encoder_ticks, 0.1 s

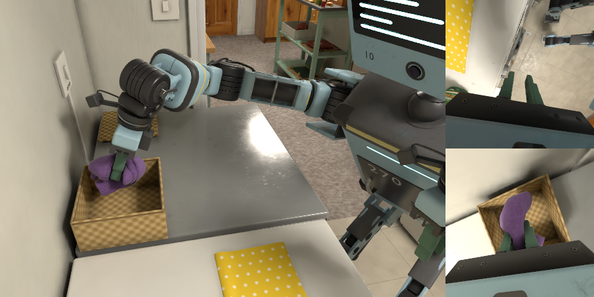R joints 142 36 -86 63 -103 93 -120, 709 -345 125, 35 -16 -92, -56 -83 -6, 18. L joints 157 42 -87 119 122 -99 155, 396 159 137, 0 -1 -100, -97 25 0, 24. Torso joints 255. Base. Camera 873 237 558, -51 -66 -55, -80 60 1
3662,2458,1073,2766,879,3111,679,18,3835,2525,1060,3396,3437,923,3816,24,255,0,0,2048

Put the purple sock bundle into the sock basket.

3623,2479,1066,2807,864,3073,706,10,3835,2525,1060,3397,3437,924,3816,24,255,0,0,2048
